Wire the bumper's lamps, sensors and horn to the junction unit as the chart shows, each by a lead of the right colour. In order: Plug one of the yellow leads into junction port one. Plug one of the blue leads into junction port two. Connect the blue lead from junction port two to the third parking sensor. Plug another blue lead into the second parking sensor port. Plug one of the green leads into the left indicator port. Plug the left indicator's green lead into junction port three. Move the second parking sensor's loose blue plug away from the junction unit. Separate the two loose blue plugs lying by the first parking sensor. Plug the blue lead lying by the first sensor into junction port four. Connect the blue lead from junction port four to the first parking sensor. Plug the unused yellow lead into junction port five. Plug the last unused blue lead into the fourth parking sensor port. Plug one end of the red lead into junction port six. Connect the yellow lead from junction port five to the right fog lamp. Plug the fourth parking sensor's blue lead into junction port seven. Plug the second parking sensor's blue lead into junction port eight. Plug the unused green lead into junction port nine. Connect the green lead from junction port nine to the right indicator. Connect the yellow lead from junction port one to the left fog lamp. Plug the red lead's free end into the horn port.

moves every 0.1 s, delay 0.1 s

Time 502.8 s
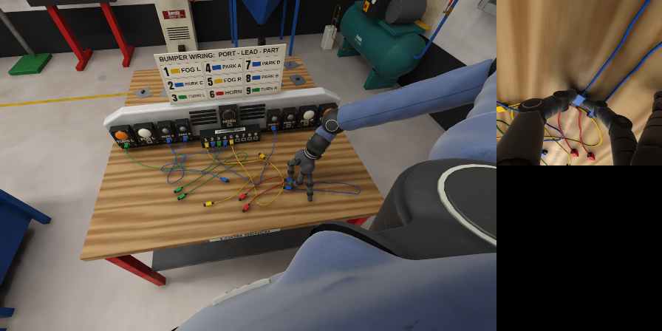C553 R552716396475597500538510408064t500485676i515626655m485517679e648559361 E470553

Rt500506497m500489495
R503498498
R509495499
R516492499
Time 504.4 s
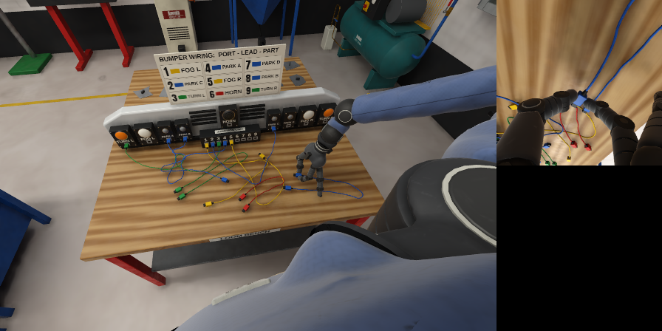C553 R561705398476597501535509407064t500486675i515626655m485518678e657556351 E470553

R502492533500524499500
R502491536500526499500
R502491537500526500500e491499511
R503491537500526500500e490498512
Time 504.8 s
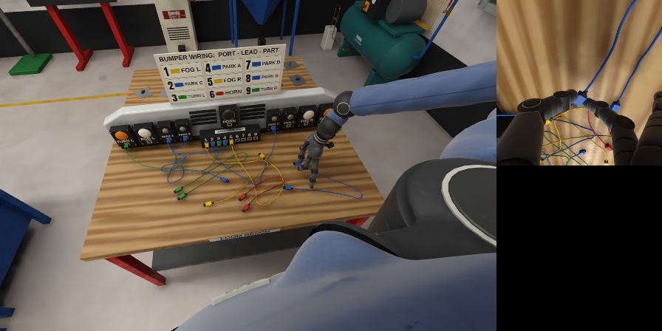C553 R562703412478597508503509400064t500486675i515626655m485518678e655556354 E470553

R503490537501526500500e489497513
R502491537501527499500e488499514
R502491537500527499500
R502491536500526499500
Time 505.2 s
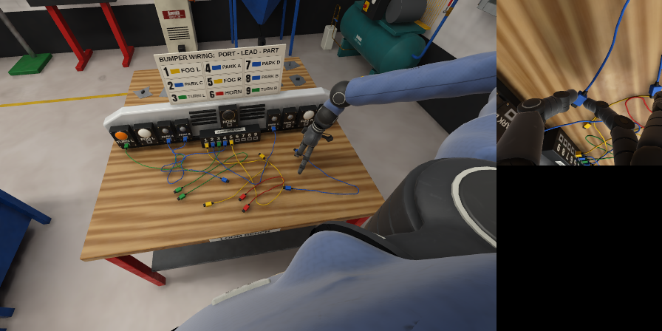C553 R563700429482597516464509407064t500486675i515626655m485518678e650555359 E470553

R502491537500526500500
R502492536500525500500
R500495535500521499500
R499502532500514499500
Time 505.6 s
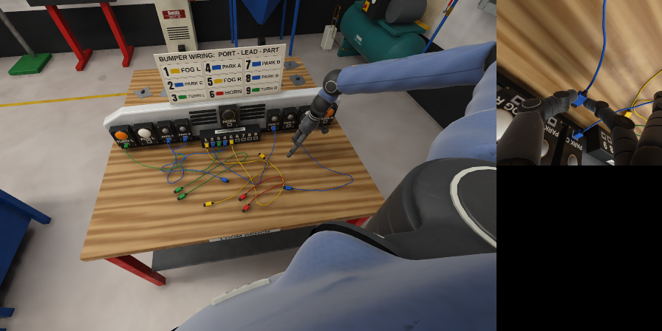C553 R564697445489597520432507427064t500486675i515626655m485518678e644555365 E470553

R497508529501508499500
R497511524
R497509517
R498503508
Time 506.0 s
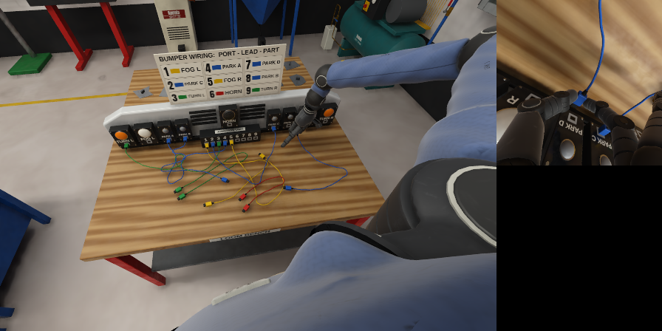C553 R564700458493598521422508438064t500486675i515626655m485518678e635557373 E470553

R499499501
hold
hold
hold
